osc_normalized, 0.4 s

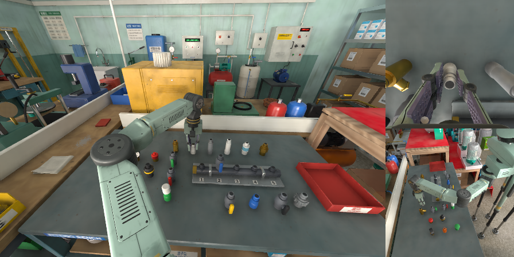R 813 9 44, 0 0 -100, -4 -100 0, 23. Base. Camera 245 2 516, 84 1 -54, 2 -100 0

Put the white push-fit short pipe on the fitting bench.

[0.000, 0.000, 0.000, 0.000, 0.000, 0.000, 0.34, 0.000, 0.000, 0.000]
